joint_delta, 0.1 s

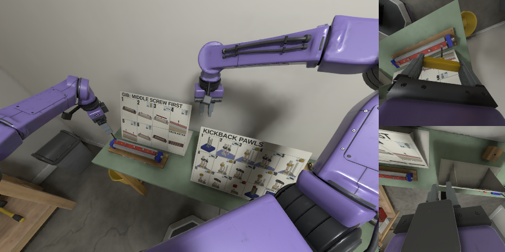R joints 159 33 28 109 -16 -84 79, 460 -220 324, 0 0 -100, -33 -94 0, 22. L joints 107 23 60 57 86 97 107, 646 211 214, 0 1 -100, 95 33 0, 83. Torso joints 840. Base. Camera 122 -27 692, 61 -22 -76, -35 -94 0

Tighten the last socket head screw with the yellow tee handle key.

R501500500501500500500500 L489502502504499485509490 B500500500
